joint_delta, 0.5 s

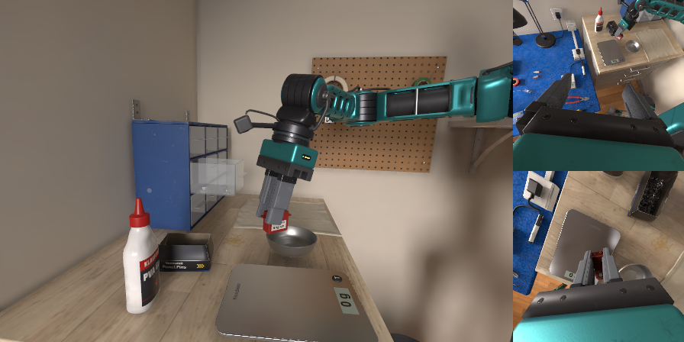R joints 60 81 -60 98 -103 78 25, 451 -472 142, 25 -7 -97, -13 -99 4, 19. L joints 89 32 -45 121 -87 85 21, 366 7 426, 30 -68 -67, -93 -37 -4, 94. Torso joints 270. Camera 708 -178 282, -60 -78 -17, -80 60 3

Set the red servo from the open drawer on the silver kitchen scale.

R484450416504456409580489
